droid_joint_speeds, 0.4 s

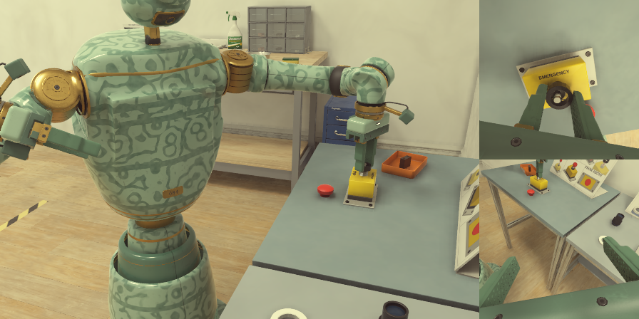R joints 44 58 6 114 -96 105 -87, 452 -266 1099, 24 85 -47, 94 -7 35, 110. L joints 83 65 -60 106 -143 131 0, 487 363 935, 0 0 -100, 17 -98 0, 32. Torso joints 237. Base. Camera 1137 -410 1345, -78 50 -38, 54 84 -2

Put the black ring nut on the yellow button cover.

[0.00, 0.00, 0.00, 0.00, 0.00, 0.00, 0.00, 0.00, -0.09, 0.00, 0.02, 0.00, 0.04, -0.11, 0.00, 0.83, 0.000, 0.000, 0.000, 0.000]
